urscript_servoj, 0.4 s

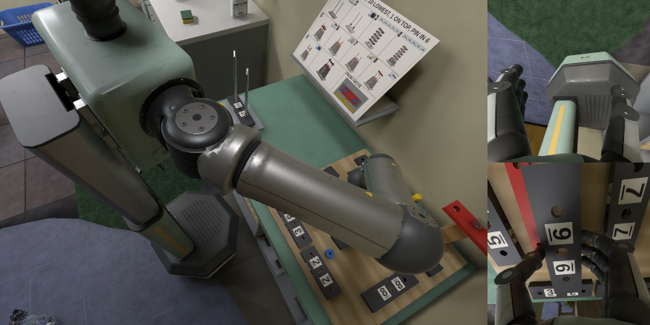R joints 88 71 -122 98 -57 -7 -143, 416 -487 883, 0 -2 -100, -21 -98 2, 48, tips 0 -43 144, 23 24 146, 0 23 147, -23 24 146. L joints -1 24 -106 21 0 11 -90, -22 362 472, -17 -12 -98, 96 -25 -13, 126, tips 0 76 145, 23 -74 147, 0 -74 147, -23 -74 147. Torso joints 859. Base. Camera -36 -481 1701, 34 38 -86, 77 -64 2
servoj([1.5278, 1.2471, -2.1212, 1.7117, -1.0028, -0.1247, -2.4887]) # right
rq_move(157) # right
set_thumb([0.000, -0.043, 0.144]) # right
set_index([0.023, 0.024, 0.146]) # right
set_middle([0.000, 0.023, 0.147]) # right
set_ring([-0.023, 0.024, 0.146]) # right
servoj([-0.0199, 0.4189, -1.8472, 0.3751, -0.0035, 0.1980, -1.5718]) # left
rq_move(0) # left
set_thumb([0.000, 0.076, 0.145]) # left
set_index([0.023, -0.074, 0.147]) # left
set_middle([0.000, -0.074, 0.147]) # left
set_ring([-0.023, -0.074, 0.147]) # left
set_torso([0.859])
set_base([0.000, 0.000, 0.0000])

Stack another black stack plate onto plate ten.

servoj([1.6391, 1.1437, -2.0476, 1.8874, -1.1922, -0.1259, -1.9761]) # right
rq_move(187) # right
set_thumb([0.000, -0.018, 0.140]) # right
set_index([0.023, 0.009, 0.142]) # right
set_middle([0.000, 0.008, 0.142]) # right
set_ring([-0.023, 0.011, 0.142]) # right
servoj([-0.0246, 0.4034, -1.8462, 0.3447, -0.0027, 0.2121, -1.5709]) # left
set_torso([0.860])
set_base([0.000, 0.000, 0.0005])
